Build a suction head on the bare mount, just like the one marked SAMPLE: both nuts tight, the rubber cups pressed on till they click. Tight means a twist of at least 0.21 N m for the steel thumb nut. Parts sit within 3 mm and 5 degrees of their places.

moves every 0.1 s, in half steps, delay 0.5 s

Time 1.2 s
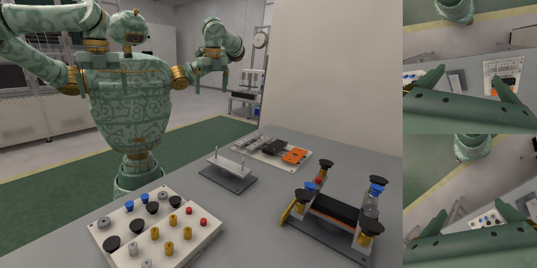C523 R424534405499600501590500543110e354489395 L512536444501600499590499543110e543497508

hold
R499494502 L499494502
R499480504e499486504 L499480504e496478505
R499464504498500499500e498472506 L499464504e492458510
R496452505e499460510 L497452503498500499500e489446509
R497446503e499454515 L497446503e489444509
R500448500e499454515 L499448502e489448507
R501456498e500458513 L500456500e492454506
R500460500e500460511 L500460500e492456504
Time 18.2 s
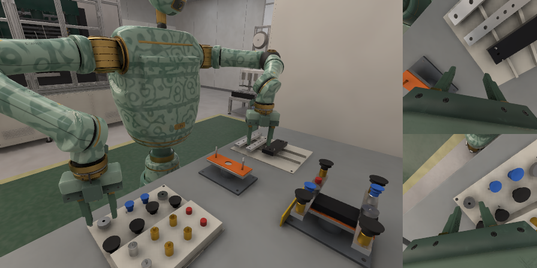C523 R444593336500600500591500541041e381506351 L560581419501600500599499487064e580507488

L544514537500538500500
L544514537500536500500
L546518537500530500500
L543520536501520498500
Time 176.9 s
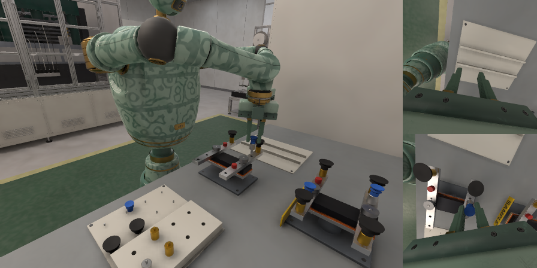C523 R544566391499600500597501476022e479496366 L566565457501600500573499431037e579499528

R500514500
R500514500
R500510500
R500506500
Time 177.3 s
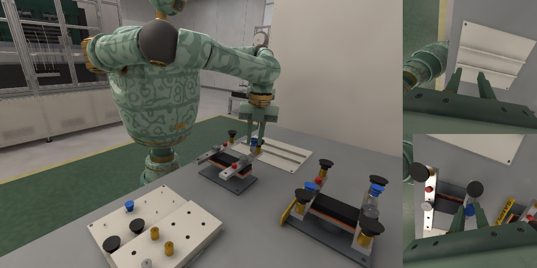C523 R544569390499600500597501476022e479497367 L566565457501600500573499431037e579499528

hold
hold
R500500500500500500512
hold
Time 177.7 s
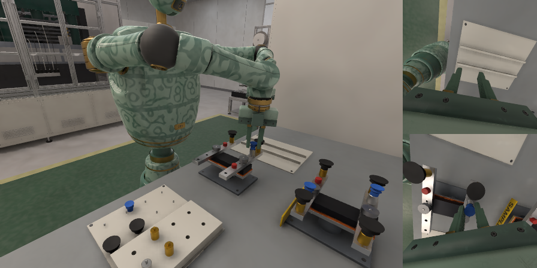C523 R544572390499600500597501476022e479499367 L566565457501600500573499431037e579499528

hold
hold
R497494501
R491466497
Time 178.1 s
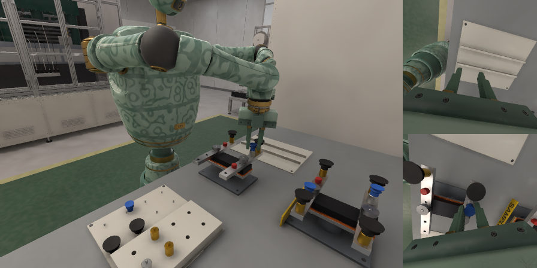C523 R544572390499600500597501476025e480499367 L566565457501600500573499431037e579499528

R480442491
R448458478
R416490462
R401510455
R401516455
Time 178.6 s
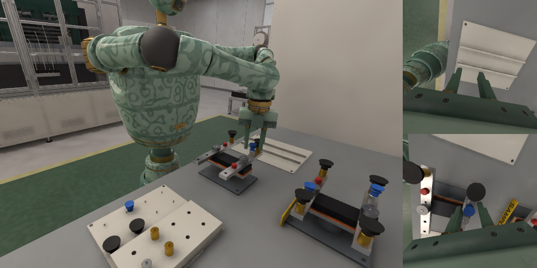C523 R544571390499600500597501476034e479497366 L566565457501600500573499431037e579499528

R403520458
R402524460
R401526457
R401528455
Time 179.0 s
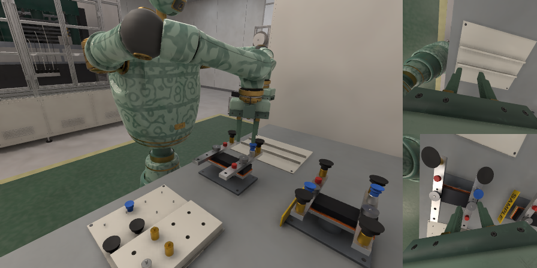C523 R528565383500600500597500476034e465493355 L566565457501600500573499431037e579499528

R401528455
R403528458
R403530458499502502500
R404530458
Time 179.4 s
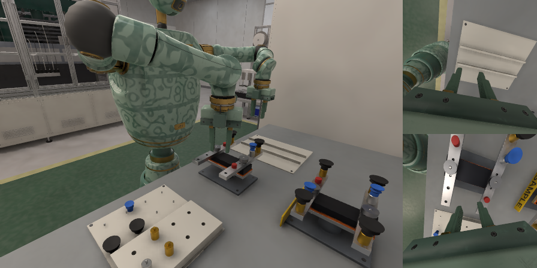C523 R510569375500600500597500476034e446493345 L566565457501600500573499431037e579499528

R404532458
R405534456
R407536457
R410538460
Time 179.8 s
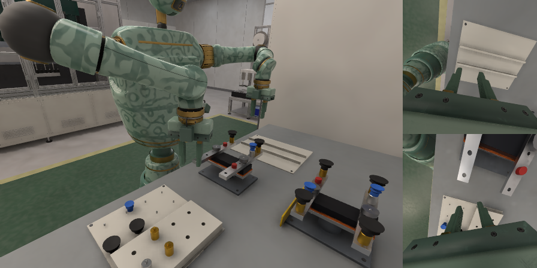C523 R490575365500600500597500476034e424496341 L566565457501600500573499431037e579499528

R426540468e428532524
R447536477
R470522488
hold
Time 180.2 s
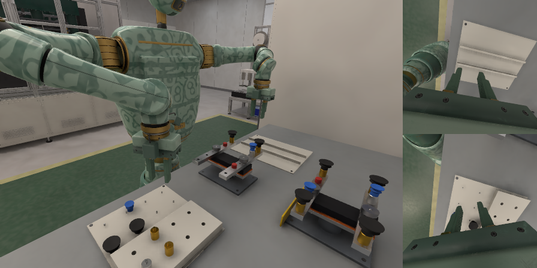C523 R469582356500600500597500476034e402500343 L566565457501600500573499431037e579499528

R500500500
hold
R500500500
R499510502
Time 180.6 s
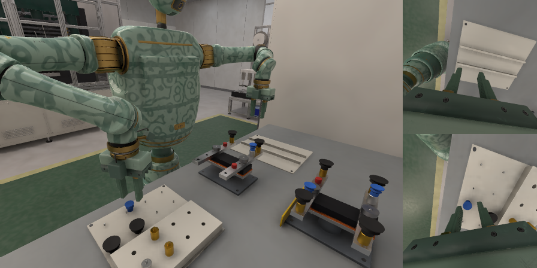C523 R455591350499600500597501476034e390505347 L566565457501600500573499431037e579499528

R501520503
R501528503
R501530503
R499520502
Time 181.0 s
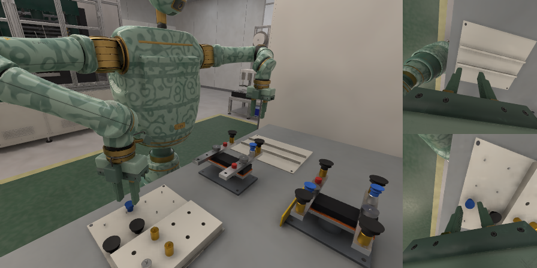C523 R454591349499600500597501476034e390505346 L566565457501600500573499431037e579499528

hold
hold
R500500500500500500480
R500500500
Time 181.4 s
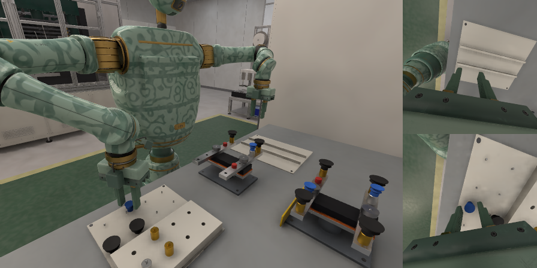C523 R455597350499600500597501476034e393507346 L566565457501600500573499431037e579499528

hold
hold
hold
hold
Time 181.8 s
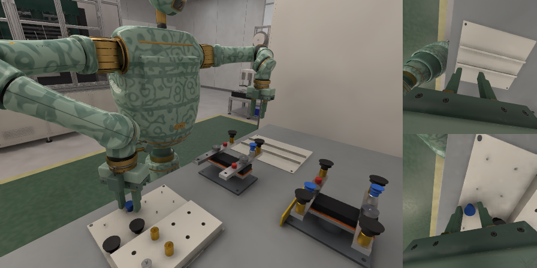C523 R455597350499600500597501475023e393507345 L566565457501600500573499431037e579499528

R500494500
R500464500500500500496
R502436494
R516440467
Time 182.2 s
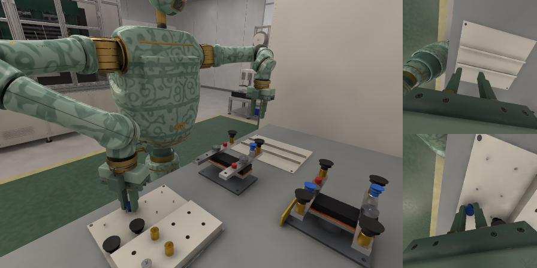C523 R455597350499600500597501476018e393507345 L566565457501600500573499431037e579499528

R533462435
R545478418
R547484415498500499500e555484481
R545486414
R543488413
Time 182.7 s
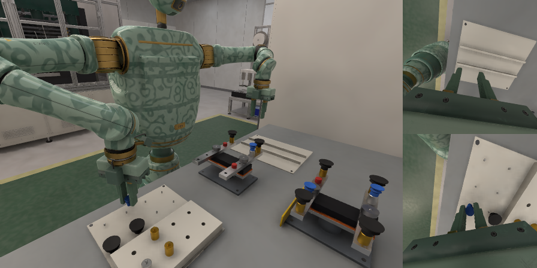C523 R455589348499600500597501476018e391504346 L566565457501600500573499431037e579499528

R545492414
R544496416
R537502430
R527506448
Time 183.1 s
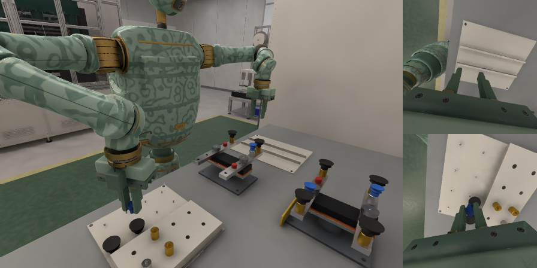C523 R465584331499600501597501476018e402501343 L566565457501600500573499431037e579499528

R514504471
hold
R498500499498500499504
R497500501500500500504
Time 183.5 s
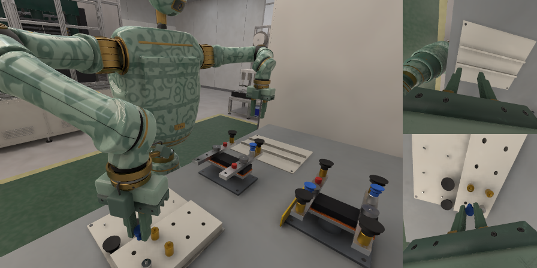C523 R475583313499600501597501476018e416502340 L566565457501600500573499431037e579499528

R499500502
R499500502500500500490
hold
hold
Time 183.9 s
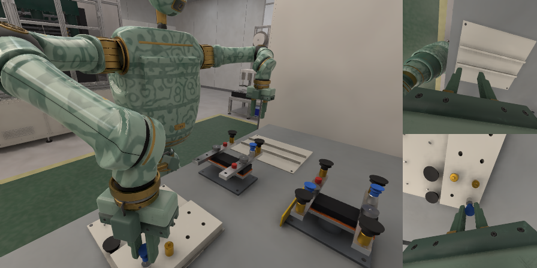C523 R478583308500600500597500476020e419503340 L566565457501600500573499431037e579499528

R500504500
R498508499
R498510499
R499512502
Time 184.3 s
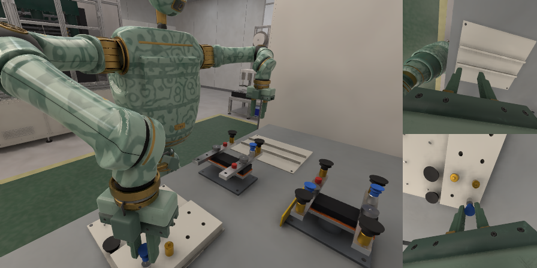C523 R477584308500600500597500476022e419503340 L566565457501600500573499431037e579499528

R499514502
R499516502
R500518500
R499524502
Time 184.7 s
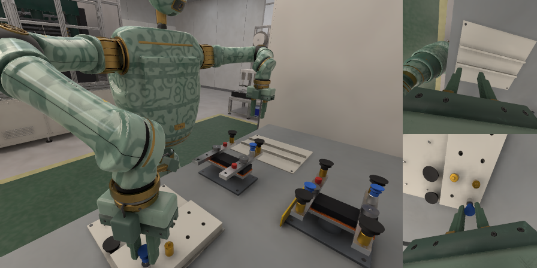C523 R477585308500600500597500476022e419504340 L566565457501600500573499431037e579499528

hold
hold
R497510501
R497492501
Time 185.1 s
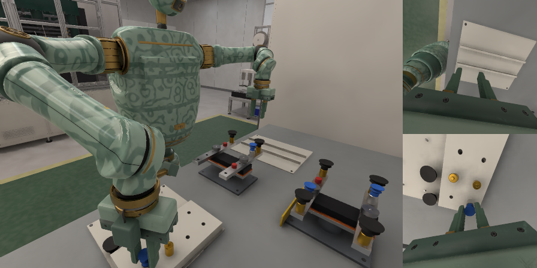C523 R477587308500600500597500475023e420505340 L566565457501600500573499431037e579499528

R497456501
R501420509
R513418541
R526436572
